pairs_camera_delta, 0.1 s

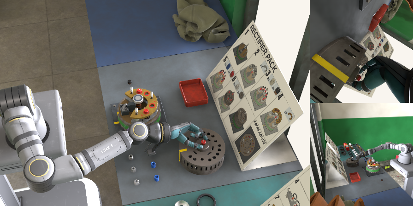R 152 125 1465, 85 51 -9, 47 -68 56, 15, tips 12 20 105, 13 58 105, 5 37 60. Base. Camera 1279, -2 -65 -76

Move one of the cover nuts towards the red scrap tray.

grip=+1 thumb thumb_x=+0 thumb_y=-1 thumb_z=+0 index index_x=+0 index_y=+0 index_z=+0 middle middle_x=+0 middle_y=+0 middle_z=+2
